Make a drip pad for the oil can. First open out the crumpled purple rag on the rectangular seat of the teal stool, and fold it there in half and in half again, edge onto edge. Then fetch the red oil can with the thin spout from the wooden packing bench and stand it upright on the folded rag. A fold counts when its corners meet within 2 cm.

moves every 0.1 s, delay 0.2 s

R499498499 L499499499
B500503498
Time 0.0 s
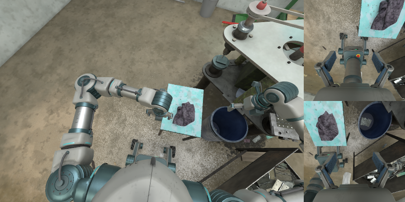C569 R609654294501600501598500481096e636611218 L508665292500600500598500481096e432621313 E510569

B500510492
B499520483
B499530474
B500539467
L496498500 B500547460
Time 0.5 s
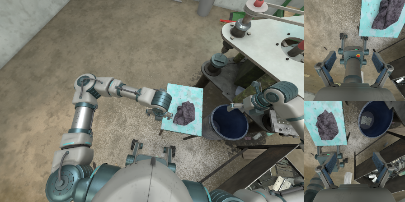C569 R607654294500600501598500481096e634611220 L506665292499600500598501481096e429621312 E510569

B500554454
B500559449
B501563445
B501567442
B501568441
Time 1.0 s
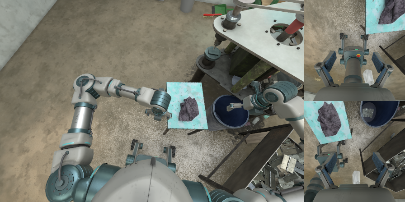C568 R607653294501600501598500481096e637611222 L506665292500600500598500481096e430621311 E510569

B501568442
B501566443
B500563445
B500558450
B500552455
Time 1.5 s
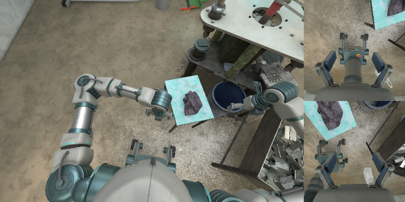C569 R609653294501600501598500481096e639611221 L508665292500600500598500481096e432621311 E510569

B500546461
B500538468
B500528476
B500518484
B500508493
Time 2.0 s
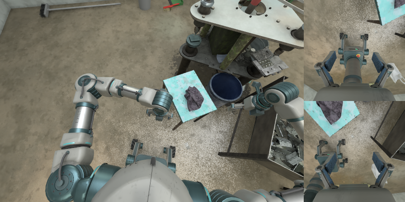C569 R610653293501600501598499481096e639611219 L509665292500600500598500481096e435621312 E510569

B501504495
B505507489
B511515479
B516522470
B521528461
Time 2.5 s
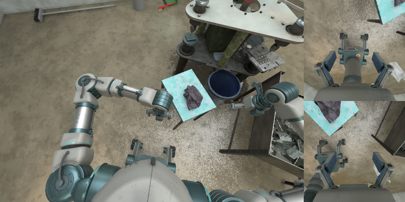C568 R609654294500600501598500481096e635611219 L508665292499600500598501481096e431621312 E510569

B526533452
B530538444
B534542438
B537545432
B540548427
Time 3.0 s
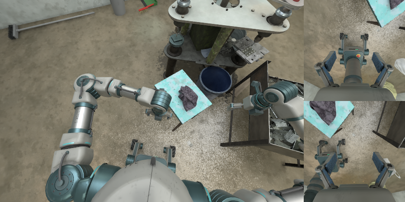C568 R608654294501600501598500481096e636611221 L507665292500600500598500481096e429621310 E510569

B542550423
B544552421
B545553420
B545554419
B544553420
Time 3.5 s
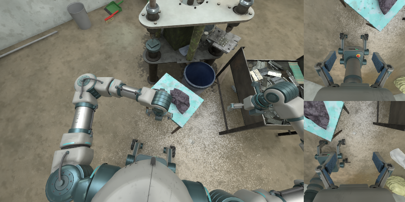C569 R608654294500600501598500481096e637611220 L507665292500600500598500481096e430621308 E510569

B543552422
B541549426
B538546430
B535543436
B531539442
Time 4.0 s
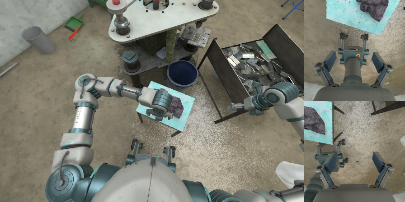C569 R609653293501600501598500481096e638611219 L508665292500600500598500481096e432621309 E510569

B527534449
B523529458
B518523467
B512517475
B507510485
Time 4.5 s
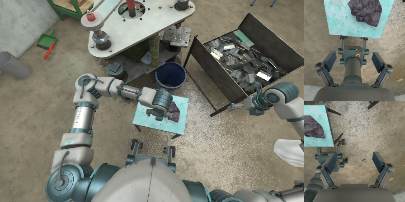C569 R609653293501600501598500481096e638611218 L509665292500600500598500481096e433621310 E510569

hold
hold
hold
hold
hold
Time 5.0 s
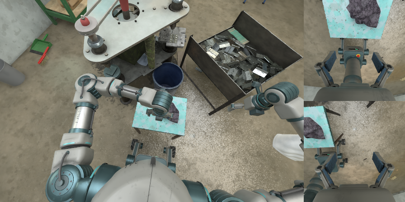C569 R609654293501600501598500481096e636611218 L508665292500600500598500481096e433621313 E510569

hold
hold
hold
hold
hold
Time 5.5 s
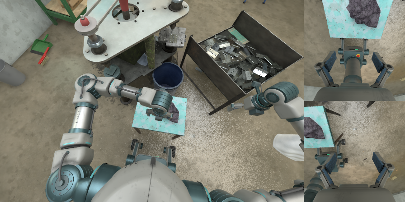C569 R609654294500600501598500481096e636611218 L508665292500600500598500481096e432621313 E510569

R499502499e500509504 L499502499e502510500
R499510499499500500500e500524506 L499510499499500500500e503527501
R499520500e500536508 L499519499e505541502
R499525501e500539507 L500524500e506545503
R499524500e500538506 L500524499e506543503
R499518499e500535506 L499519499e507538503
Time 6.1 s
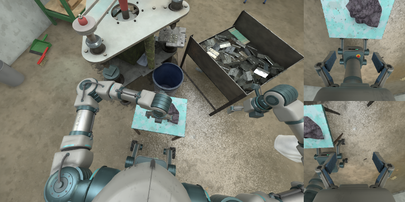C568 R608655290500600500598500481096e635615216 L507666288500600499598500481096e432627309 E510569

R498511499e500533507 L499513499e508534504
R498503499e499527508 L499505500501500500500e508525504
R499498499e499515506 L499498500e505512502
R499496498501499499500e499505503 L499496499501500500500
hold
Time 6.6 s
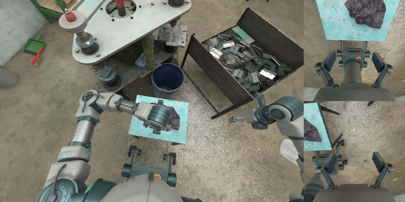C569 R605651277500600500598500481096e633619205 L504662276500600499598500481096e433633299 E510569

R499500499500500500500
R499500501499500501493 L500501500500500500493
R494502501500496501500 L500505505e494495501
R488506501502490502485 L499512514500502499486e487486503
R483510502503486504500 L498518522500503499500e483482504
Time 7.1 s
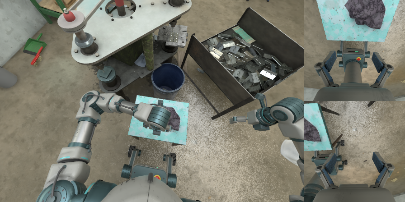C569 R605650277500600500598500481095e633620206 L504662276500600500598500481095e433633299 E510569

R481512502503484505489 L498522526500503499490e485487502
R480512503504482504500 L498522527500502499500e489498499
R480512502504482504490 L498522526500503499490e492507498
R480512503503483505500 L499522526500503499500e494510497
R480512503503483505490 L499522526500503499490e496510497
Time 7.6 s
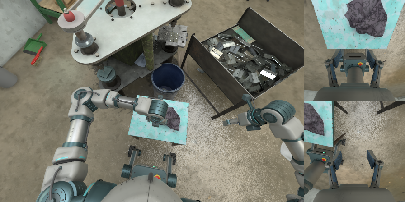C569 R597656279493600505600506508071e633622206 L505672288500600500597500477072e426627300 E510569

R480511503504482505500 L499522526500503498500e497509497
R480512502504482505490 L499523526501503498490
R481512503504483505500 L499523526501502499500
R480512502503483505490 L499522526501502499491
R480512502503483505500 L499522526500503499500
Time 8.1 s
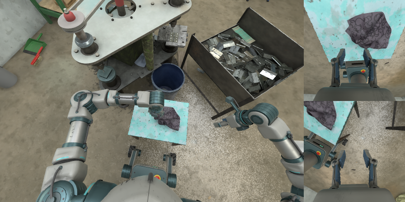C569 R587664281483598507590513541045e632626207 L505685302502600499596498471046e424632298 E510569

R480512503504483504493 L499522526500503499494
R483511502504484504500 L499519523501503499500
R486508501503487503500 L499515518501502499500
R491504500501492502500 L499509511
hold
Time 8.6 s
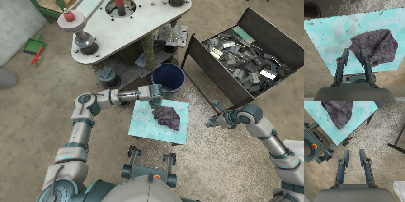C569 R577671283473596506572516568030e630632210 L505697316503600498594496467032e426636297 E510569

hold
R499498499
hold
hold
R498497499 L499497499
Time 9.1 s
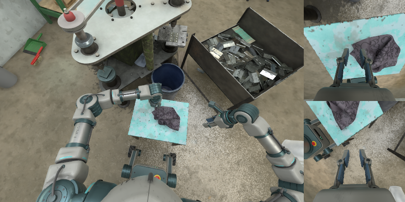C569 R575672283471595505566517573030e629634211 L505700319504600498594496466032e427637297 E510569

hold
hold
hold
L499508500
L499517501
L499520501500501500500
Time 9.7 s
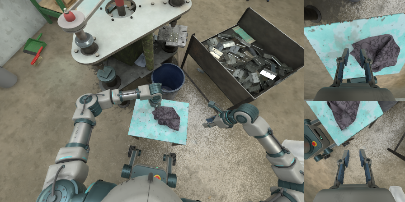C569 R574672283471595505566517573030e629634211 L505700319504600498594496466032e427637297 E510569

L499517501e504506498
L499509500
hold
L499499499
hold
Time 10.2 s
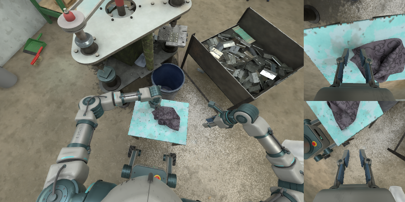C569 R574672283471595505566517573030e629633211 L505709320503600498594496465032e428640296 E510569

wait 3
L500500499
L500501499
L499501499
L499500500
hold
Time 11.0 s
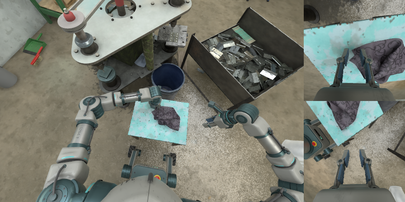C569 R574672283471595505566517573030e629634211 L505709320503600498594496465032e428641296 E510569

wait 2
L499499499
L499500499
L499501499
L500502499
hold
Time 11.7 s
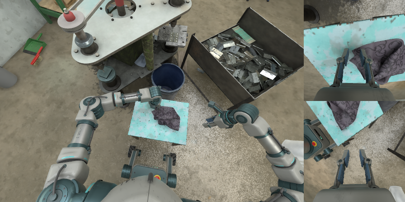C569 R574672283471595505566517573030e629634211 L505710320503600498594496465032e428641295 E510569

hold
hold
L500500499500500500490
L502500498500500500482
L503500498
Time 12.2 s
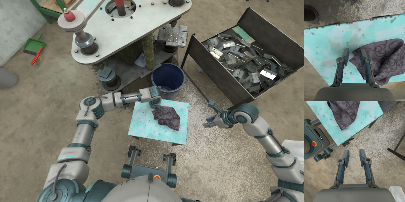C569 R574672283471595505566517573030e629634211 L505711320504600498594496465031e428641295 E510569

L502500498501500500476
L502500498
L502500498
L503500499
L503500498
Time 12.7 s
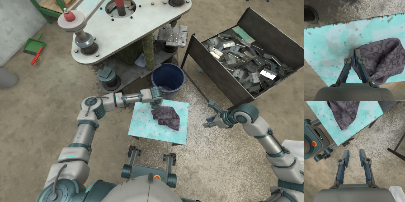C569 R574672283471595505566517573030e629634211 L507710319504600499594496465001e429642295 E510569

hold
hold
hold
L499484499
L500467500
L501454500
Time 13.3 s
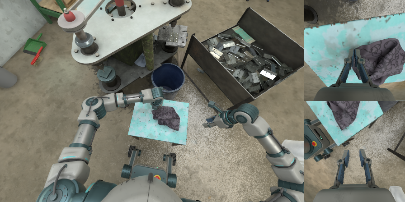C569 R574672283471595505566517573030e629634211 L508710319504600499594496465001e430642295 E510569

L502449498e502476508
L505447495e505474508
L508447493499500501500e510475507
L511448491e514477506
L512448491500501501500e516476506
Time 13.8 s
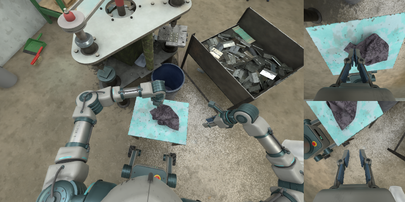C569 R574672283471595505566517573030e629634211 L509688318504600499594496465001e429631299 E510569

L513448490e517476505
L513449490e518475504
L513449489500500501500
L513449490
L513449490500501501500e518462499
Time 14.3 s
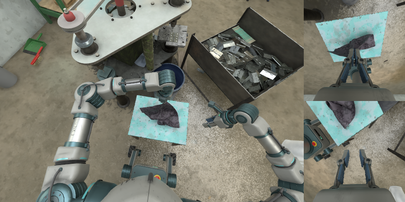C569 R574672283471595505566517573030e629634211 L516660313503600499593497464001e436617301 E510569

L513449489e517452497
L516450487e519453494
L520454485e523458491
L524457482e528462488
L526460479500501500500e532472487
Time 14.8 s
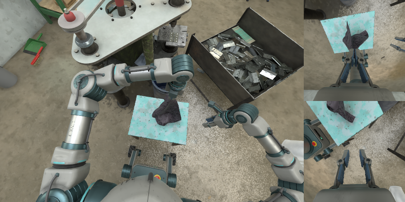C569 R574672283471595505566517573030e629634212 L524633307501600499593499463001e445596301 E510569

R499498499 L526470478501501501500e532482487
L522485480e526492490
L508512488e509509500
L493537496e492522509
L484549501e483527512
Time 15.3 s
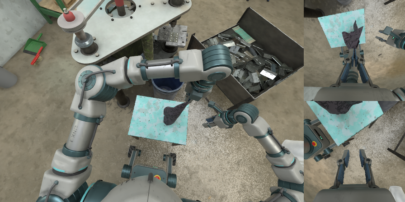C569 R574672283471595505566517573030e629634211 L537616296500600500593500463001e459581294 E510569

L481549502
L476545502
L472542503
L467540505
L464538505499501500500
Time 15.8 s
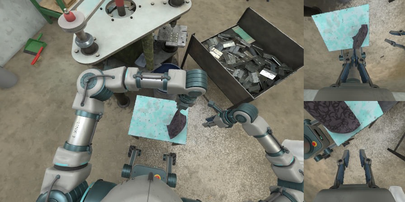C569 R574673283471595505566517573030e628634212 L530641297500600500593500463001e450595300 E510569

L463536505
L464536505
L464536505
L463536505
L463536505
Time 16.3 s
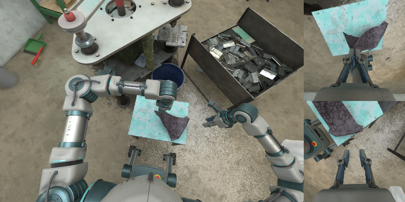C569 R574673283471595505566517573030e629634212 L512663300501600499592499462001e431608302 E510569

L463537505
L464536505
L464535505
L466532505
L468528504
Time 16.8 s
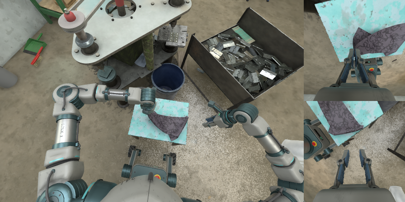C569 R574673283471595505566517573030e629634212 L492683304500600499593499462001e413619299 E510569

L471523504
L473519503e482505492
L476516503
L479513503
L486507502
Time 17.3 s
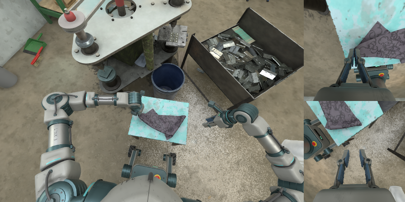C569 R574672283471595505566517573030e629634212 L476698307500600499593500462001e400625293 E510569

hold
hold
hold
hold
R492507505499504498500
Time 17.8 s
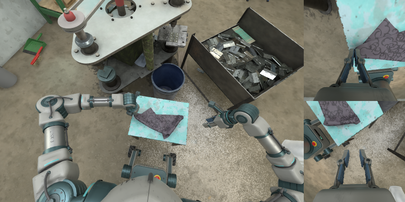C569 R574672283471595505566517573030e629633211 L470702308500600499593500462001e395626291 E510569

R485517512498508495500
R479524517497510493500
R475527520497512491503
R474530521497513490500
R474530522497513490500
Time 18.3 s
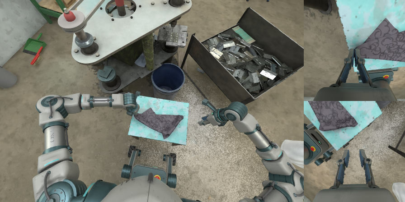C569 R569679288476597504574515566030e625639219 L470702308500600499593500462001e395626291 E510569

R474529521497513491500
R475528520498513491500
R480523516498510492500
R486515511499507495500
R493507506500504497500
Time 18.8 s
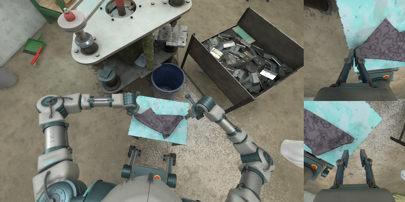C569 R556696300493600501589506544033e610651237 L470702307500600499593500462001e395625290 E510569

hold
L500499499
R500498499
hold
hold
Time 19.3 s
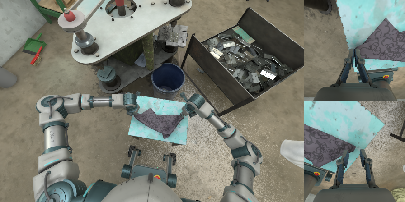C569 R552700303498600499592502538033e604654242 L471702307500600499593500462001e396626290 E510569

hold
R501498499
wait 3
R499509499
R499519498
R498522498
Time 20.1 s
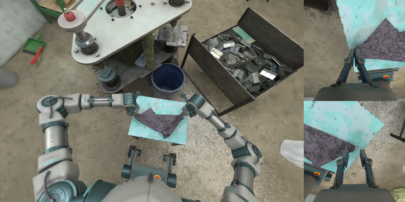C569 R552700303498600499592502538033e605654242 L471702307500600499593500462001e396626290 E510569

R498519499e496504499
R499511498
hold
R500499499
hold
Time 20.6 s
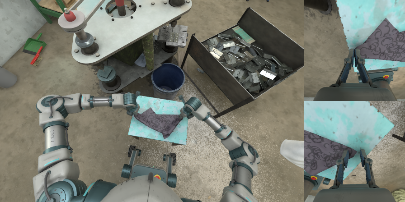C569 R552710303498600499592502538033e603657241 L471703308500600499593500462001e396626291 E510569

hold
R500499499
R500500499
R500501499
R500501499
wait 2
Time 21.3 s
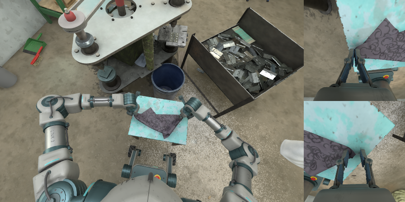C569 R552711303498600499592502538033e603657240 L471703308500600499593500462001e396626291 E510569

R499501499500500500490
R497501498500500500481
R496501498
R497501498500500500481
R497501497
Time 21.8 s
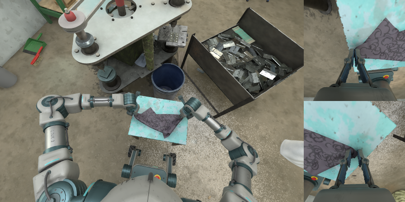C569 R551711303497600499592503538013e603657241 L471703308500600499593500462001e396626291 E510569

R497501497
R497501497
R497501498
hold
hold
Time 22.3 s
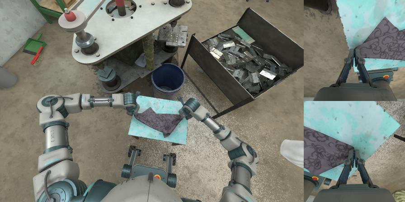C569 R549711302497600499592503538002e603658241 L471703308500600499593500462001e396626291 E510569

hold
R501488501501496501500 L501488503501506498500
R502476504502492502500 L503476508502512497500
R503467506503489503500 L504469510503515496500
R503465506503488504500 L504469510503517496500
R503464507503488505500 L503469511503517495500
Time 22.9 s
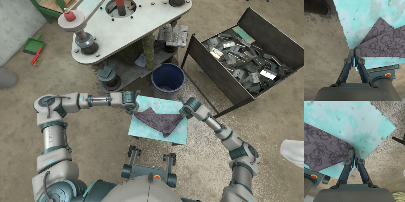C569 R549706303496600501590503544002e604656241 L471698309503600501589498454001e395623290 E510569

R504465507503488504500 L504469511502517495500
R503466507503488504500 L504470510502517496500e498485501
R503467507503488504500 L504471511503517496500
R504469507503488504500 L504473511503517495500
R504470507504488504500 L504473511503517495500
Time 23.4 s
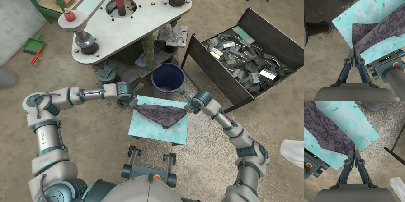C569 R551688306488599506577506563002e608648242 L473682315512599503570494429001e391616290 E510569

R503471507504488504500 L504475510503517495500
R503471507503488504500 L504476511502517495500
R504472508503488504500 L504476511502517495500
R504473507503488504500 L503476511503516496500
R504474507504488504500e502488505 L504478511503516496500
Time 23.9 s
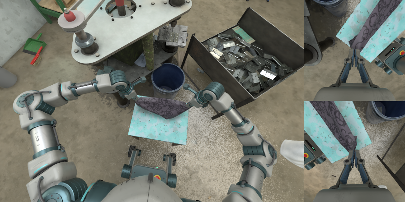C569 R553672310480598508561506579002e610642244 L476668321523597503543492410001e390611289 E510569

R503476507504488504500e501488505 L504480511503517495500
R503477507503488505500 L504481511503517495500
R503478507503487505500 L504481511503517495500
R503479507504487504500 L505483511503517495500
R503479507504488503500 L504483511503516495500
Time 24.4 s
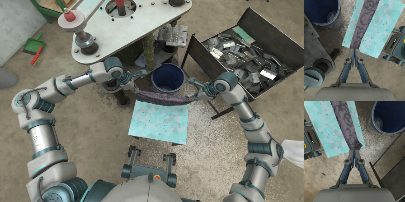C569 R555659315470595509540504591002e612635246 L478657328531595499512495401001e391609290 E510569

R503480506503490503500 L503485509503514496500
R502484504503492503500 L503487507502512497500e509497505
R501491502502495502500 L502492503501507498500
hold
hold
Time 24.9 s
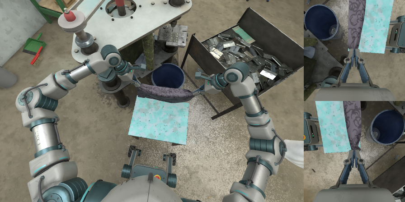C569 R557649318463592508521500598002e611632249 L480649333538592493483499401001e394608291 E510569

R500498499
R500498499
hold
hold
hold
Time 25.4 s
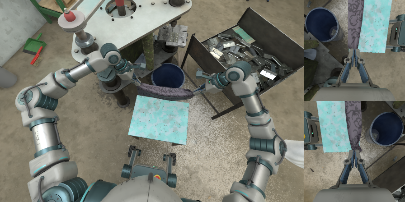C569 R557649319462592508519500598002e611631249 L480648334539592493482500402001e394608291 E510569

hold
hold
hold
hold
hold
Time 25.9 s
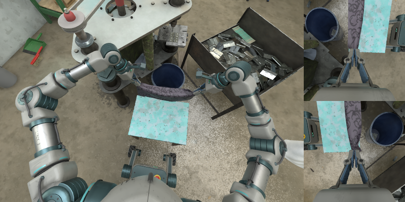C569 R557649319462592508519500598002e611631249 L480648334539592493482500402001e394608291 E510569

L500498500500501500500
hold
L500499499
hold
hold
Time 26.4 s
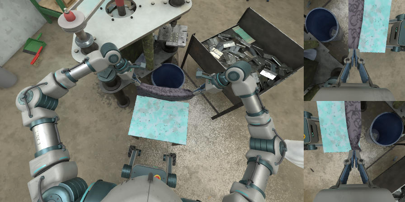C569 R557649319462592508519500598002e611631249 L480648334538592492481500402001e394608292 E510569

hold
hold
hold
hold
hold
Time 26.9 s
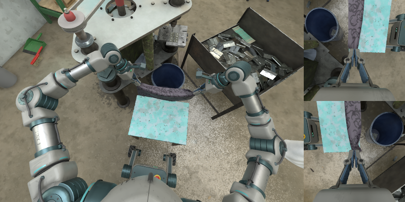C569 R557649319462592508519500598002e611631249 L480648334538592492481500402001e394608292 E510569

R503512506499500496500 L500513507501500504500
R506527512499500493500 L499528512502500507500
R506540505499500493500 L497541505501500507500
R503544491500500495500 L495545492502500505500e501515500
R498541475500500497500 L494542476502500503500
R495538465 L493538465
